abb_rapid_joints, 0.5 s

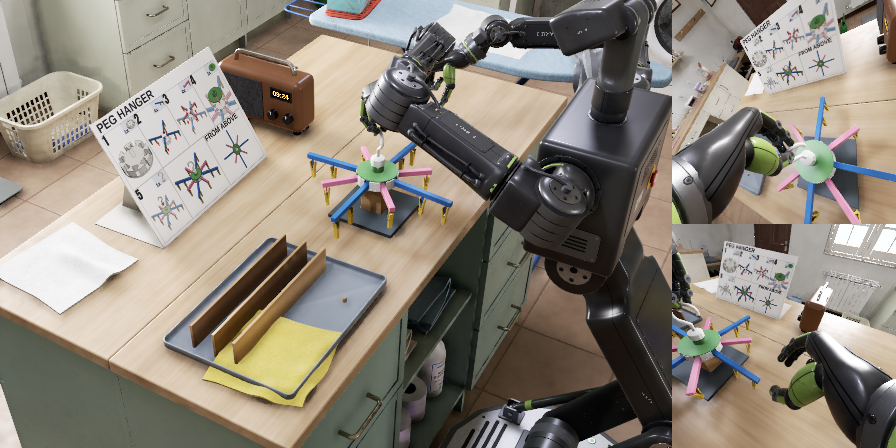R joints 90 80 -90 110 -78 40 -155, 482 -277 172, 0 50 -86, 98 15 9, 38, tips 15 20 124, 24 73 125, 7 74 125, -9 40 66, -21 39 60. L joints 112 0 -99 84 79 -101 115, 492 -44 221, 0 1 -100, -83 -56 -1, 2, tips 15 -37 124, 24 -56 125, 6 -52 125, -10 -41 57, -21 -41 52. Torso joints 426. Base. Camera -228 1393 1162, 40 -69 -60, -87 -50 0
T_ROB_R: MoveAbsJ [90.4,80.2,-90.2,109.9,-78.3,40.4,-155.4], vmax, fine, tool0;
T_ROB_R: g_MoveTo 38.4;
T_ROB_R: Set_thumb [14.8,20.0,124.1];
T_ROB_R: Set_index [23.6,73.3,125.0];
T_ROB_R: Set_middle [6.7,73.5,125.3];
T_ROB_R: Set_ring [-9.5,40.4,66.2];
T_ROB_R: Set_little [-21.1,38.7,59.8];
T_ROB_L: MoveAbsJ [112.0,-0.4,-98.7,84.4,79.2,-100.8,114.8], vmax, fine, tool0;
T_ROB_L: g_MoveTo 2.3;
T_ROB_L: Set_thumb [15.2,-36.8,124.0];
T_ROB_L: Set_index [24.0,-55.9,125.2];
T_ROB_L: Set_middle [5.7,-52.2,125.4];
T_ROB_L: Set_ring [-9.8,-41.4,57.0];
T_ROB_L: Set_little [-21.5,-41.2,51.7];
Set_torso [425.6];
Set_base [0.0,0.0,0.0];

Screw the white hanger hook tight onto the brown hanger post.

T_ROB_R: MoveAbsJ [90.4,80.2,-90.2,109.8,-78.2,40.5,-155.5], vmax, fine, tool0;
T_ROB_R: g_MoveTo 38.9;
T_ROB_R: Set_thumb [14.5,20.0,123.8];
T_ROB_R: Set_index [23.6,73.4,125.0];
T_ROB_R: Set_middle [6.6,73.7,125.3];
T_ROB_R: Set_ring [-9.5,40.5,66.3];
T_ROB_R: Set_little [-20.7,38.9,59.1];
T_ROB_L: MoveAbsJ [110.3,12.9,-96.1,98.4,72.2,-80.4,84.0], vmax, fine, tool0;
T_ROB_L: g_MoveTo 0.0;
T_ROB_L: Set_thumb [15.3,-46.8,121.0];
T_ROB_L: Set_index [23.1,-49.9,123.2];
T_ROB_L: Set_middle [5.4,-46.4,122.6];
T_ROB_L: Set_ring [-10.7,-43.0,55.4];
T_ROB_L: Set_little [-21.1,-41.1,51.8];
Set_base [0.0,0.1,0.0];
